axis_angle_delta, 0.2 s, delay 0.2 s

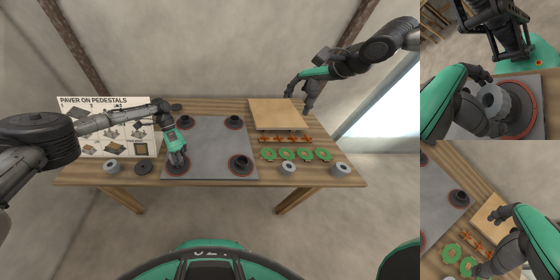R 512 -290 324, 0 0 -100, 98 18 0, 84, tips 15 -3 125, 24 96 126, 6 97 125, -10 40 66, -21 40 59. L 469 154 64, 0 0 -100, 86 50 0, 76, tips 15 -1 124, 24 -92 125, 6 -92 125, -10 -40 65, -22 -39 59. Base. Head 0 45. Camera 106 0 590, 66 0 -75, 0 -100 0

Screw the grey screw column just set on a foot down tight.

right position: 0.0 0.0 0.0; thumb: 0.0 0.0 0.0; index: 0.0 0.0 0.0; middle: 0.0 0.0 0.0; ring: 0.0 0.0 -0.1; little: 0.0 0.0 0.0
left position: 0.0 0.0 0.4; thumb: 0.0 0.0 0.0; index: 0.0 0.0 0.0; middle: 0.0 -0.1 0.0; ring: 0.0 0.0 0.0; little: 0.1 0.0 0.0
base: 0.0 0.0 0.0
